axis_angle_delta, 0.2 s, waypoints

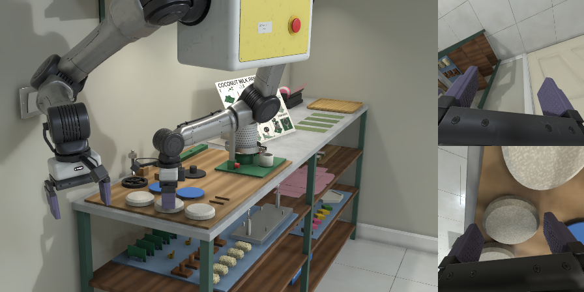R 296 -17 45, 0 0 -100, 72 -70 0, 94. L 56 447 228, -1 -9 -100, 30 95 -9, 94. Base. Camera -874 1055 668, 65 -71 -28, -74 -67 2

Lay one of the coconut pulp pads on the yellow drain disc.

right position: 0.1 -0.1 -1.4; rotation: 0.33 -0.92 0.20 0.1
left position: 0.0 0.0 0.0
base: 0.0 0.0 0.0
